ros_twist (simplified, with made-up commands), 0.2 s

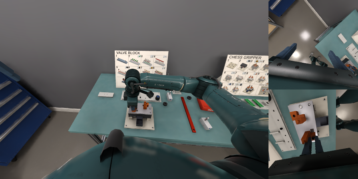R 399 -59 960, 0 0 -100, -98 21 0, 12. L 403 400 1210, 24 8 -97, 34 -94 0, 110. Base. Head -10 45. Camera 109 -15 1396, 70 -12 -71, -17 -98 0

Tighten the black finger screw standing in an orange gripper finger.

right_twist: {linear: {x: -0.001, y: -0.004, z: 0.000}, angular: {x: -0.01, y: 0.01, z: 0.95}}
right_gripper: {position: 0.023}
left_twist: {linear: {x: 0.000, y: 0.000, z: 0.000}, angular: {x: 0.00, y: 0.00, z: 0.00}}
left_gripper: {position: 0.110}
cmd_vel: {linear: {x: 0.000, y: 0.000}, angular: {z: 0.00}}
head: {pan: 0.00, tilt: 0.00}
